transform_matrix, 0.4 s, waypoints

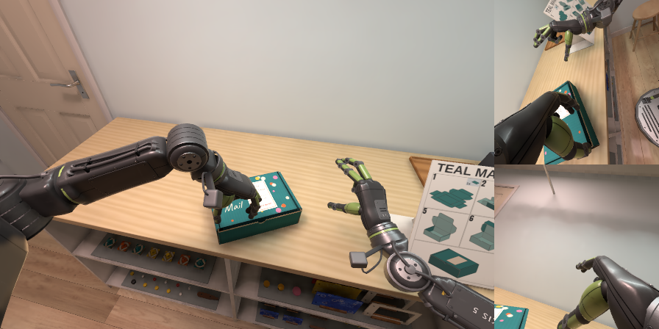R 490 -231 1042, 84 36 -40, 48 -15 87, 96, tips 15 -12 123, 23 105 125, 6 106 125, -10 40 66, -21 39 59. L 415 28 1014, -6 16 -99, -37 92 17, 65, tips 15 -7 125, 24 -87 125, 6 -87 125, -10 -40 66, -22 -39 60. Base. Head 0 41. Camera 107 -1 1447, 75 0 -66, 0 -100 0
right matrix: -0.249 0.477 0.843 0.490 0.922 -0.151 0.357 -0.231 0.298 0.866 -0.402 1.042; gripper: 0.096; thumb: 0.015 -0.012 0.123; index: 0.023 0.105 0.125; middle: 0.006 0.106 0.125; ring: -0.010 0.040 0.066; little: -0.021 0.039 0.059
left matrix: -0.929 -0.366 -0.059 0.415 -0.370 0.916 0.157 0.028 -0.003 0.167 -0.986 1.014; gripper: 0.065; thumb: 0.015 -0.007 0.125; index: 0.024 -0.087 0.125; middle: 0.006 -0.087 0.125; ring: -0.010 -0.040 0.066; little: -0.022 -0.039 0.060
base: 0.000 0.000 0.000
head: -0.001 0.720

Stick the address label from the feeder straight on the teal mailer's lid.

right matrix: -0.248 0.477 0.843 0.490 0.922 -0.151 0.357 -0.231 0.298 0.866 -0.402 1.042; index: 0.024 0.106 0.124; ring: -0.010 0.040 0.065; little: -0.022 0.039 0.058
left matrix: -0.892 -0.446 -0.076 0.449 -0.452 0.878 0.155 0.070 -0.002 0.173 -0.985 1.064; gripper: 0.090; thumb: 0.015 0.007 0.125; index: 0.024 -0.100 0.125; middle: 0.006 -0.100 0.125; little: -0.022 -0.039 0.059
head: 0.002 0.720
